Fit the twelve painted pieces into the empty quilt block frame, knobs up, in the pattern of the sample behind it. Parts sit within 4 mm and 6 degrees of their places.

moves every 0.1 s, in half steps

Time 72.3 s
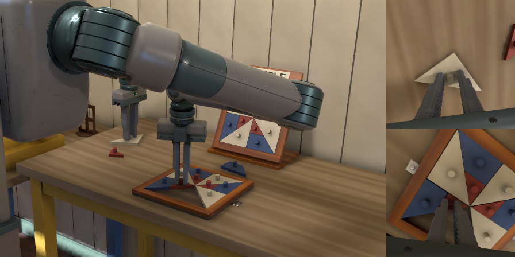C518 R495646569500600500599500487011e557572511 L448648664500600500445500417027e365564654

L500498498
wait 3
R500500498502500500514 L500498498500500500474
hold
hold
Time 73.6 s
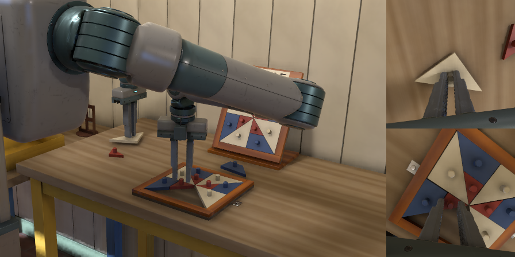C518 R496643569500600501599500487025e558571511 L449644664500600500445500417012e365563654

R530452529498506500500 L518440450500506500500
R557470555498512500500e506468511 L533458414500512500500
R578486576500516500500e504472513 L545480385500516500500
R592494590500520500500 L552494366498518502500
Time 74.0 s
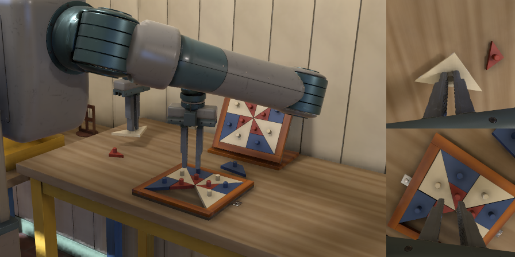C518 R504637578500600500598500481025e559565513 L453636651501600501440501420012e368561655

R595498593500520500500 L555498361498518502500
R595498593502520500500 L555498359498518500500e584516490
R593500593502520498500 L553498358500518500500
R588510588502518498500 L551498358500518500500
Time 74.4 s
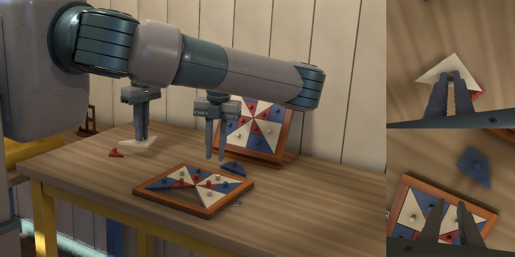C518 R521637594499600499595500469025e558562518 L463636627500600500432500427012e382564653

R579522578502516498500 L553498358500518500500
R563528564502514498500 L555498361498518500500
R548526547502510498500 L553498360498518500500
R528516526 L553498358498518500500
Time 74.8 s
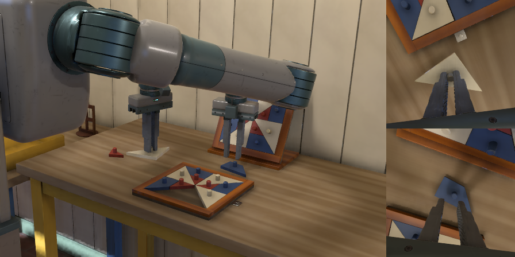C518 R533640606499600499592501462025e554564524 L471636605500600500425500434012e401568648

L553498358500518500500
R502500502 L553496358500518500500
L553498362498516498500
L550498370498516498500
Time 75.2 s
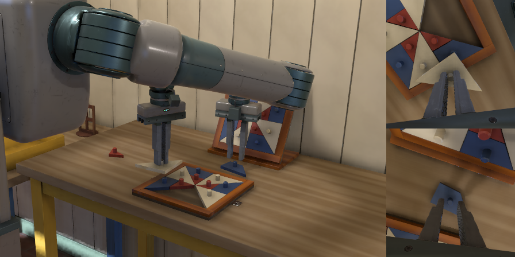C518 R536642608500600500592500460025e553564525 L482636577500600500417500444012e422571637

L544500383498514498500
L534500410500512500500
L522506436500508500500
L509522465
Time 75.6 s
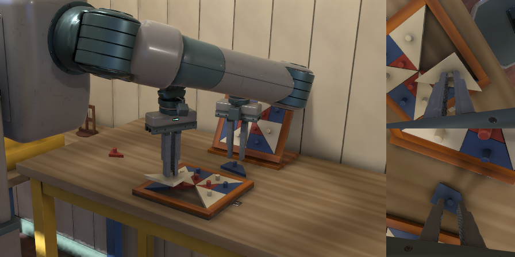C518 R536642608500600500592500460025e553564525 L488637561500600500414500450012e436573626

L502538486
L498534498
hold
R498498500500502500500
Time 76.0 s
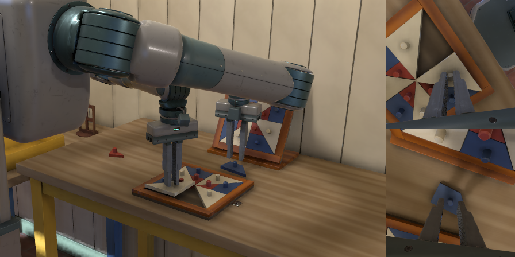C518 R536642608500600500592500460025e553564525 L489642558500600500413500451012e436576624

hold
hold
hold
hold
R494498499 L496498501
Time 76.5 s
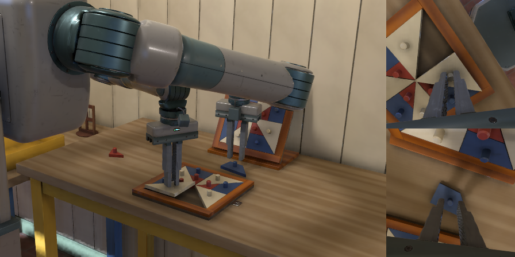C518 R536642608500600500591500460025e553564525 L489643558500600500413500451012e436576624

R494498501
L496498501
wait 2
L498498500
hold
R498502500
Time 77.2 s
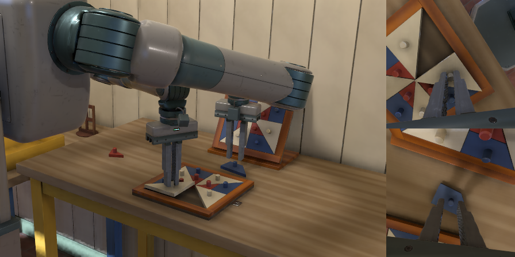C518 R535642608500600500591500460025e553565525 L489643559500600500413500451012e435576624

R498512498e497500506 L498502502
R496522497e495506505 L498506502
R498526498 L498512502
R498522500 L496514499
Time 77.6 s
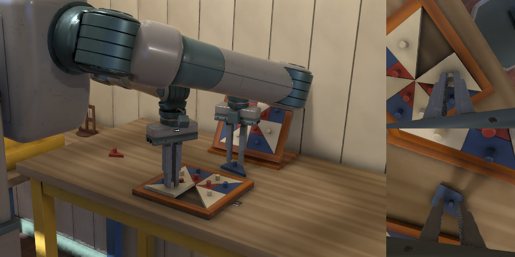C518 R535645608500600500592500460025e553565525 L489644559500600500413500451012e435577624

R498514500 L494512501
R496506499 L492510501
hold
hold
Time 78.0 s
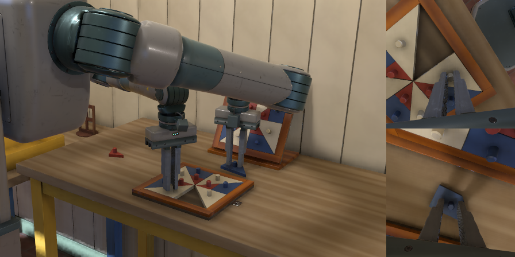C518 R535648608500600500591500460025e552566526 L488646559500600500413500451012e434578624

R498498500
hold
hold
R498498500500500500474 L498500500500500500515
hold
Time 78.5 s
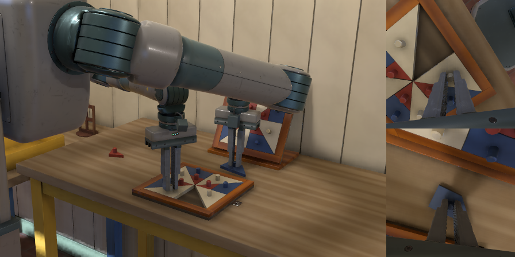C518 R535648608500600500591500460011e552566526 L488646559500600500413500451026e434578624

hold
hold
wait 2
R496474499 L496474499
R496456499 L495452503
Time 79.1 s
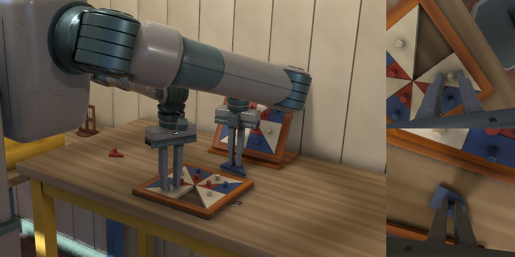C518 R535646608500600500591500460011e552566526 L488644559500600500413500451027e434578624

R498456500 L485442516
R497472493 L473452534
R494470473498498500500 L452470562500502500500
R492460446500496500500 L439484586
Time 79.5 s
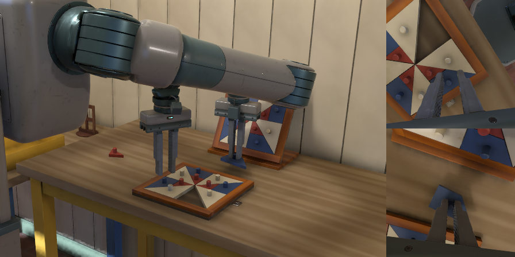C518 R535640606500600500592500460011e554563524 L483637567500600500413500451027e431572630

R486464405500494500500 L429496601500502500500
R479480371500492500500 L426498604500502500500
R469492354498492502500e542496391 L426498604
R459498352498492502500e536494394 L426498604500502502500
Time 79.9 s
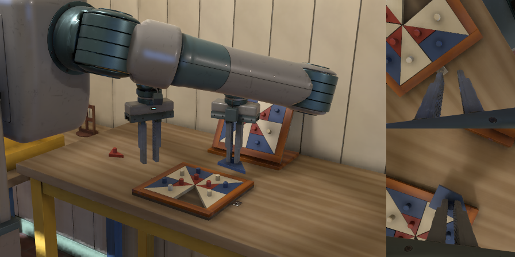C518 R532636588501600501593500464011e562562507 L472636583501600500412501452027e412570643

R446498363498492502500 L426498604500504502500
R434500371498490502500 L424500606
R420500383496490501500 L424498604
R409500392496490501500 L424500604502502500500
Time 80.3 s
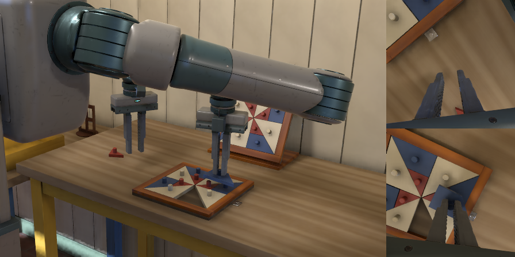C518 R519636562500600501595500470011e565562492 L458636604500600499411500454027e391566651

R405500407498492502500 L426498604
R409500420498492502500 L426502602500502500500
R424502440 L431512597500502500500
R445508460498496500500 L436524588
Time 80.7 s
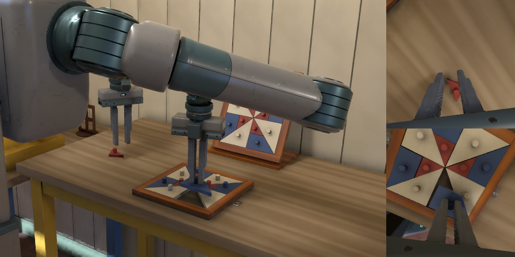C518 R504636550500600500596500474011e565566490 L446638622501600499411500455027e370562654

R469524477 L449530571e434492498
R487538490500498500500 L462526553
R497534495 L477514531
hold
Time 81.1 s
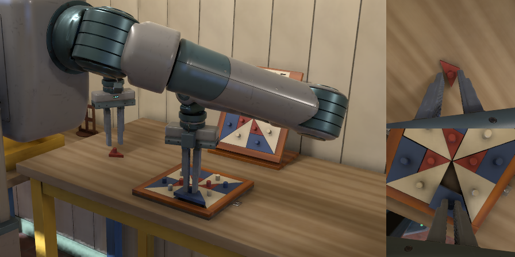C518 R502642548500600500597500475011e563570490 L440642631500600499411500455027e359561654

hold
hold
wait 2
L500498498
R500498498 L503498496
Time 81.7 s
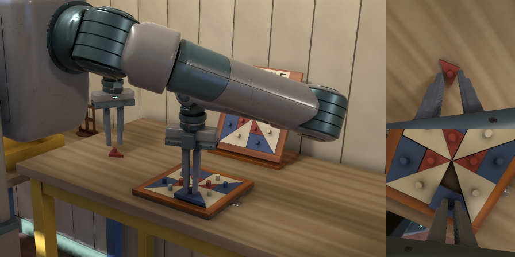C518 R502642548500600500597500475011e563570490 L440642631500600500411500455027e359561654

hold
hold
hold
hold
R500502498 L498510498
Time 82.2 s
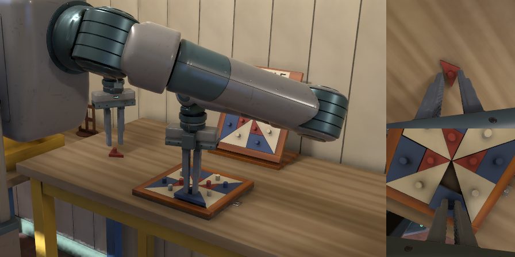C518 R502642548500600500597500475011e563570489 L440642631500600500411500455027e359561654

R500504498 L498522498
R501510496 L498528498
R500512498 L498526500
R499514496 L498518498
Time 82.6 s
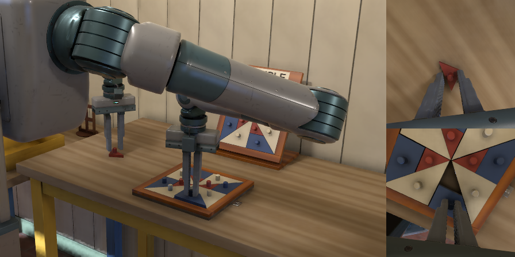C518 R502644547500600500597500475011e563571489 L440647631500600500411500455027e360563654

R497512495 L498510498
R497508495
Re502496502
R498500498
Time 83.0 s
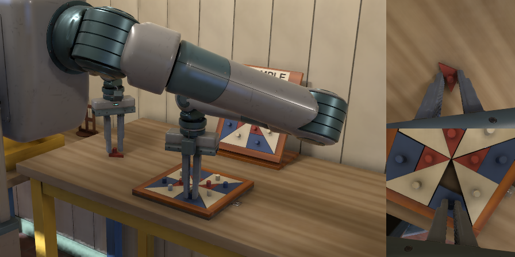C518 R502646547500600500597500475011e563572489 L440648631500600500411500455027e360564653

hold
hold
R498500498500500500515 L500498500500502500474
hold
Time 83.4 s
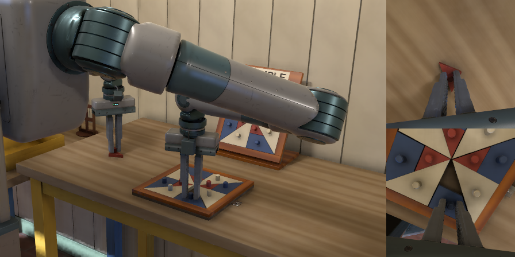C518 R502646547500600500597500475027e563571489 L440648631500600500410500455012e360564653

hold
hold
L498498498
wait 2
R498474498 L498476498
R500454498 L501452496
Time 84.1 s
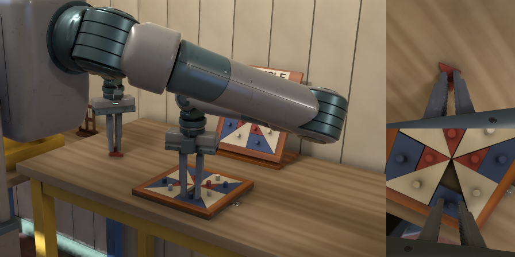C518 R502644547500600500597500475026e563571489 L440646631500600500410500456012e359564654

R509444491 L515436482500502500500
R521454481 L530440462500506500500
R539470467 L558460434500512500500
R553486457 L580480411500518502500
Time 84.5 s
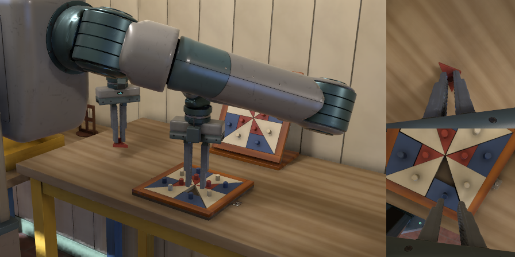C518 R505637544500600500597500475026e565565485 L445637626501600500409500459012e365560655

R562496451 L592494396500520502500e637514492
R564498449 L595496391500522500500
R562492449 L595498391500522498500
R562486449 L593498390500522498500
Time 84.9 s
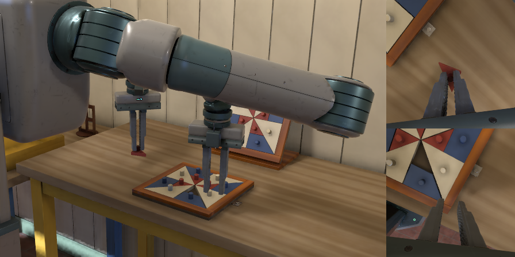C518 R516636536500600500597500475026e567560468 L461636607500600500404500471012e390563652

R560482450 L593498392500520498500
R562482451 L595498393500520498500
R562482451 L595498393500522500500
R562482449 L595498393500522500500
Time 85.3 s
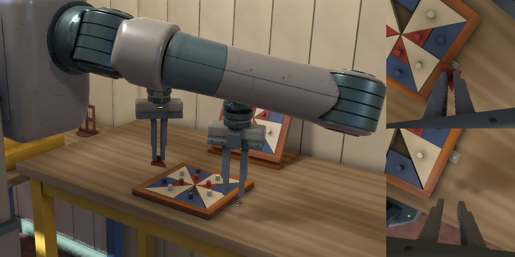C518 R529633526500600500597500475026e566554452 L480636585499600500401499485012e414566643

R562482449 L593498392498522498500
R560482450 L592498394498520498500
R555482454 L586498399498520498500
R551484459 L578498410500518498500
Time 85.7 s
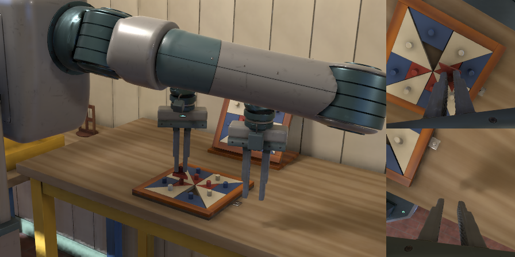C518 R540630517500600500597500475026e562548438 L497637567499600500400499498012e435567629

R541488466 L559500430500514498500
R530490474 L540506451500510498500
R516492486 L520522475
R505494495 L505536491
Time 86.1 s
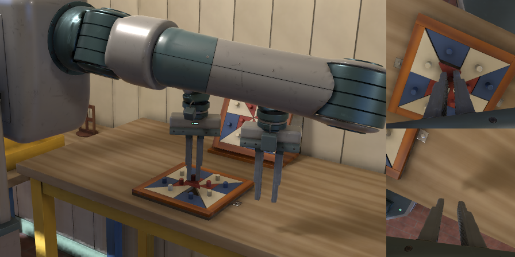C518 R545629513500600500597500475026e560545431 L504638559499600500400499503012e444567620

L500532500
hold
hold
hold
hold
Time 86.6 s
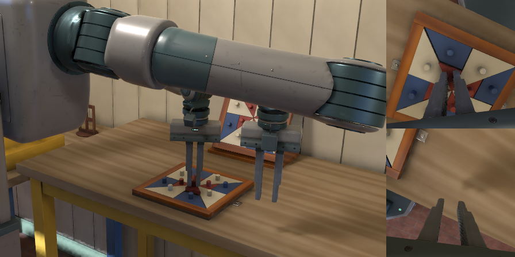C518 R545629513500600500597500475026e559545430 L504642559500600500400500503012e444569619

hold
hold
R496498501 L496498501
hold
L496498501
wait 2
